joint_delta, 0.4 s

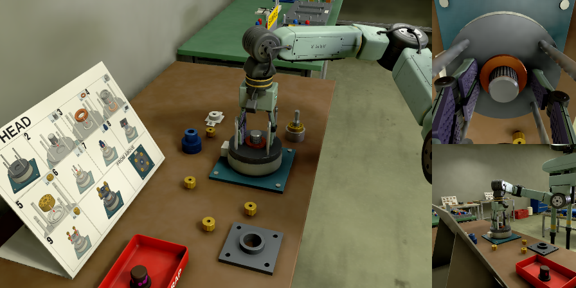R joints 77 101 -79 113 -76 95 -54, 643 -147 87, 0 0 -100, -100 -2 0, 60. Torso joints 617. Base. Camera 451 714 643, 28 -79 -55, -95 -32 -1

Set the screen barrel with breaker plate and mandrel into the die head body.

R500504506497506504499503 B500500500
